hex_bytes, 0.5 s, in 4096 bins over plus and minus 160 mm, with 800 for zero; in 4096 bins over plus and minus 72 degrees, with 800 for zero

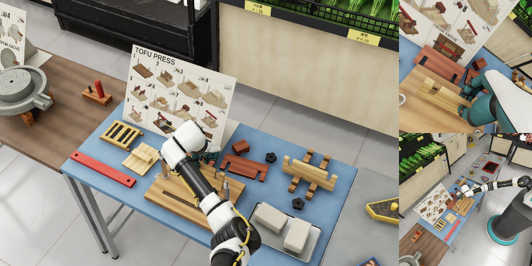R -48 1108 809, -14 97 -18, 54 22 81, 7, tips 14 36 124, 24 57 125, 6 59 125, -10 42 56, -22 42 50. Base. Camera 1228, -3 76 65, 100 4 0

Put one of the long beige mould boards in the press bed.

82294A85385080E818FFF800800800800800800800800800800800800800800800800800800
